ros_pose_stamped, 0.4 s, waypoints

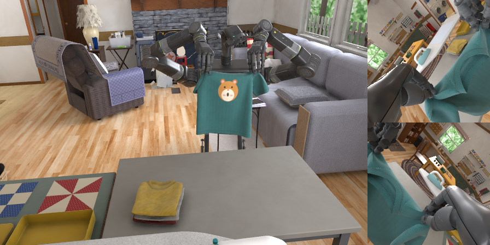R 450 -103 1198, 25 0 -97, 90 38 23, 0, tips 16 39 125, 21 53 126, 4 52 125, -13 47 121, -28 49 109. L 448 104 1197, 26 1 -97, -90 37 -23, 0, tips 12 -48 124, 22 -50 126, 3 -55 128, -12 -47 122, -28 -49 109. Base. Camera 1759 -74 1547, -90 -11 -42, -10 99 -4
right_pose: {position: {x: 0.4496, y: -0.1031, z: 1.1978}, orientation: {x: 0.553, y: 0.823, z: 0.071, w: 0.106}}
right_gripper: {position: 0.0000}
right_thumb: {thumb_x: 0.0162, thumb_y: 0.0394, thumb_z: 0.1255}
right_index: {index_x: 0.0209, index_y: 0.0533, index_z: 0.1265}
right_middle: {middle_x: 0.0042, middle_y: 0.0520, middle_z: 0.1252}
right_ring: {ring_x: -0.0125, ring_y: 0.0467, ring_z: 0.1214}
right_little: {little_x: -0.0280, little_y: 0.0491, little_z: 0.1092}
left_pose: {position: {x: 0.4481, y: 0.1043, z: 1.1971}, orientation: {x: -0.556, y: 0.821, z: -0.069, w: 0.109}}
left_gripper: {position: 0.0000}
left_thumb: {thumb_x: 0.0124, thumb_y: -0.0475, thumb_z: 0.1240}
left_index: {index_x: 0.0223, index_y: -0.0498, index_z: 0.1255}
left_middle: {middle_x: 0.0029, middle_y: -0.0545, middle_z: 0.1282}
left_ring: {ring_x: -0.0125, ring_y: -0.0470, ring_z: 0.1220}
left_little: {little_x: -0.0281, little_y: -0.0492, little_z: 0.1092}
base: {forward: 0.0000, left: 0.0000, turn_left: 0.000}

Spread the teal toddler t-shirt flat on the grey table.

right_pose: {position: {x: 0.4500, y: -0.1026, z: 1.1978}, orientation: {x: 0.553, y: 0.824, z: 0.070, w: 0.107}}
right_thumb: {thumb_x: 0.0200, thumb_y: 0.0804, thumb_z: 0.1029}
right_index: {index_x: 0.0188, index_y: 0.0272, index_z: 0.1141}
right_middle: {middle_x: 0.0049, middle_y: 0.0415, middle_z: 0.1194}
right_ring: {ring_x: -0.0125, ring_y: 0.0466, ring_z: 0.1214}
right_little: {little_x: -0.0278, little_y: 0.0494, little_z: 0.1092}
left_pose: {position: {x: 0.4485, y: 0.1050, z: 1.1970}, orientation: {x: -0.557, y: 0.821, z: -0.069, w: 0.109}}
left_thumb: {thumb_x: 0.0201, thumb_y: -0.0835, thumb_z: 0.1034}
left_index: {index_x: 0.0180, index_y: -0.0269, index_z: 0.1140}
left_middle: {middle_x: 0.0049, middle_y: -0.0376, middle_z: 0.1190}
left_ring: {ring_x: -0.0125, ring_y: -0.0474, ring_z: 0.1220}
left_little: {little_x: -0.0279, little_y: -0.0499, little_z: 0.1092}
base: {forward: 0.0046, left: -0.0473, turn_left: 0.145}
